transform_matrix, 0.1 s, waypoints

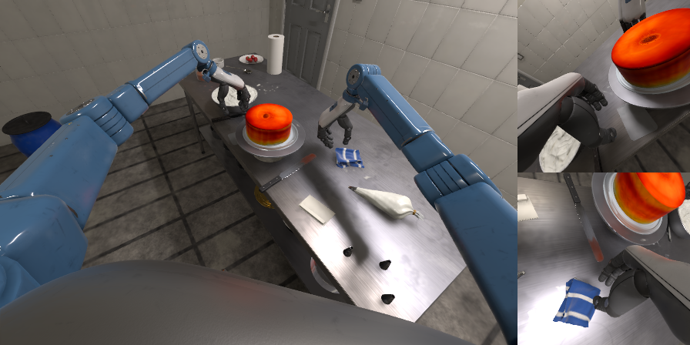R 890 -151 74, 0 -43 -90, 4 90 -43, 39, tips 21 36 176, 30 97 178, 5 97 178, -18 97 173, -39 100 155. L 948 333 131, 0 0 -100, -61 79 0, 60, tips 21 -26 176, 30 -107 178, 6 -107 178, -18 -108 173, -40 -111 155. Camera 138 21 653, 65 16 -75, 23 -97 0
right matrix: -0.999 0.044 0.003 0.890 0.038 0.900 -0.433 -0.151 -0.022 -0.433 -0.901 0.074; gripper: 0.039; thumb: 0.021 0.036 0.176; index: 0.030 0.097 0.178; middle: 0.005 0.097 0.178; ring: -0.018 0.097 0.173; little: -0.039 0.100 0.155
left matrix: -0.795 -0.607 0.002 0.948 -0.607 0.795 -0.002 0.333 0.000 -0.003 -1.000 0.131; gripper: 0.060; thumb: 0.021 -0.026 0.176; index: 0.030 -0.107 0.178; middle: 0.006 -0.107 0.178; ring: -0.018 -0.108 0.173; little: -0.040 -0.111 0.155

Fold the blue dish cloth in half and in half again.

right matrix: -0.982 0.187 -0.038 0.889 0.187 0.902 -0.389 -0.166 -0.038 -0.389 -0.920 0.077; thumb: 0.021 0.036 0.177; index: 0.030 0.096 0.178; middle: 0.005 0.096 0.178; ring: -0.018 0.096 0.173
left matrix: -0.795 -0.607 0.002 0.949 -0.607 0.795 0.000 0.332 -0.001 -0.001 -1.000 0.131; gripper: 0.061; thumb: 0.021 -0.025 0.176; middle: 0.006 -0.107 0.179
